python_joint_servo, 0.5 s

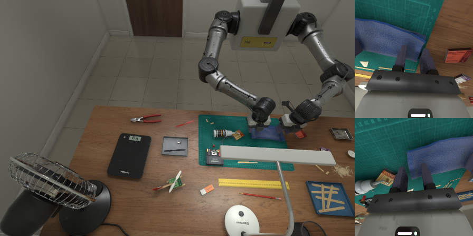R joints 80 19 -82 70 84 -86 50, 632 -75 45, 0 12 -99, 0 99 12, 33. L joints 78 18 -80 69 82 -87 49, 632 69 44, 0 -12 -99, 1 99 -12, 33. Torso joints 168. Base. Camera 1105 -439 811, -56 -4 -83, -6 100 -1
right.servo_j([1.393, 0.328, -1.427, 1.214, 1.464, -1.497, 0.866])
right.gripper.move(0.033)
left.servo_j([1.370, 0.310, -1.388, 1.205, 1.427, -1.522, 0.864])
left.gripper.move(0.033)
torso.move(0.168)
base.move(0.000, 0.000, 0.000)

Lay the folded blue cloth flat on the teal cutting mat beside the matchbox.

right.servo_j([1.460, 0.391, -1.384, 1.266, 1.510, -1.577, 0.532])
right.gripper.move(0.066)
left.servo_j([1.439, 0.369, -1.348, 1.255, 1.477, -1.603, 0.528])
left.gripper.move(0.066)
